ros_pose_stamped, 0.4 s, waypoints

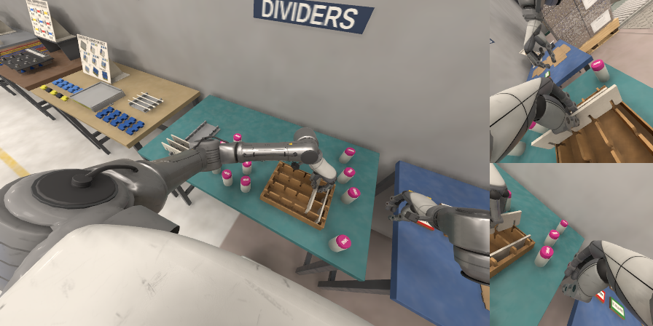R 513 -358 171, 0 0 -100, 100 0 0, 16, tips 16 35 134, 26 67 135, 7 67 135, -11 44 71. L 540 -115 125, 0 -5 -100, 13 99 -5, 1, tips 17 -42 135, 26 -59 136, 7 -59 135, -11 -47 60. Base. Camera 123 28 734, 54 24 -80, 41 -91 0
right_pose: {position: {x: 0.5130, y: -0.3583, z: 0.1714}, orientation: {x: -0.706, y: -0.708, z: -0.002, w: 0.001}}
right_gripper: {position: 0.0162}
right_thumb: {thumb_x: 0.0159, thumb_y: 0.0346, thumb_z: 0.1341}
right_index: {index_x: 0.0255, index_y: 0.0667, index_z: 0.1353}
right_middle: {middle_x: 0.0070, middle_y: 0.0672, middle_z: 0.1348}
right_ring: {ring_x: -0.0106, ring_y: 0.0438, ring_z: 0.0713}
left_pose: {position: {x: 0.5401, y: -0.1145, z: 0.1246}, orientation: {x: -0.063, y: -0.998, z: 0.024, w: 0.000}}
left_gripper: {position: 0.0012}
left_thumb: {thumb_x: 0.0170, thumb_y: -0.0417, thumb_z: 0.1348}
left_index: {index_x: 0.0258, index_y: -0.0592, index_z: 0.1356}
left_middle: {middle_x: 0.0067, middle_y: -0.0589, middle_z: 0.1355}
left_ring: {ring_x: -0.0107, ring_y: -0.0470, ring_z: 0.0602}
base: {forward: 0.0000, left: 0.0000, turn_left: 0.000}

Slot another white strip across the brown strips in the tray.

right_pose: {position: {x: 0.5129, y: -0.3588, z: 0.1713}, orientation: {x: -0.706, y: -0.708, z: -0.002, w: 0.001}}
right_gripper: {position: 0.0163}
right_thumb: {thumb_x: 0.0159, thumb_y: 0.0349, thumb_z: 0.1343}
right_index: {index_x: 0.0255, index_y: 0.0662, index_z: 0.1353}
right_middle: {middle_x: 0.0071, middle_y: 0.0672, middle_z: 0.1348}
right_ring: {ring_x: -0.0114, ring_y: 0.0435, ring_z: 0.0715}
left_pose: {position: {x: 0.5398, y: -0.1148, z: 0.1053}, orientation: {x: -0.065, y: -0.998, z: 0.025, w: 0.001}}
left_gripper: {position: 0.0000}
left_thumb: {thumb_x: 0.0160, thumb_y: -0.0567, thumb_z: 0.1297}
left_index: {index_x: 0.0241, index_y: -0.0514, index_z: 0.1327}
left_middle: {middle_x: 0.0067, middle_y: -0.0514, middle_z: 0.1325}
left_ring: {ring_x: -0.0107, ring_y: -0.0471, ring_z: 0.0602}
base: {forward: 0.0001, left: 0.0000, turn_left: 0.000}
